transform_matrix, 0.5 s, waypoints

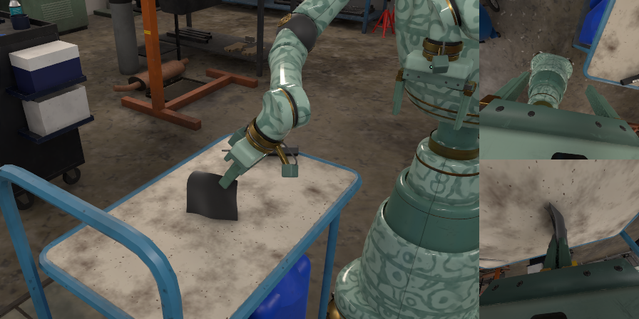R 566 -321 851, 17 -52 -84, 99 12 12, 3. L 284 -28 968, 0 0 -100, 0 -100 0, 110. Camera 1173 146 1353, -70 -50 -51, -58 81 0
right matrix: -0.033 0.985 0.167 0.566 0.847 0.116 -0.519 -0.321 -0.531 0.124 -0.838 0.851; gripper: 0.003
left matrix: 1.000 0.000 -0.001 0.284 0.000 -1.000 0.000 -0.028 -0.001 0.000 -1.000 0.968; gripper: 0.110

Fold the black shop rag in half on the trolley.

right matrix: 0.249 0.905 0.346 0.608 0.841 -0.025 -0.540 -0.334 -0.480 0.425 -0.767 0.862; gripper: 0.000
left matrix: 1.000 0.000 0.000 0.284 0.000 -1.000 0.000 -0.028 0.000 0.000 -1.000 0.968
